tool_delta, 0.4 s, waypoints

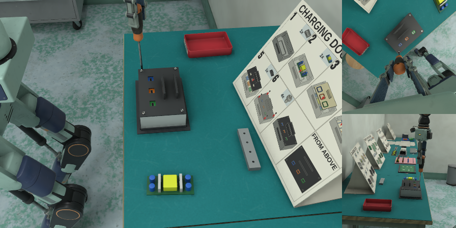R -85 445 748, 0 100 -1, -38 -1 -93, 31. Base. Camera 687, 0 74 68, 100 0 0

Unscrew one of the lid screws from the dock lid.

R499501500500499609470 B500500500
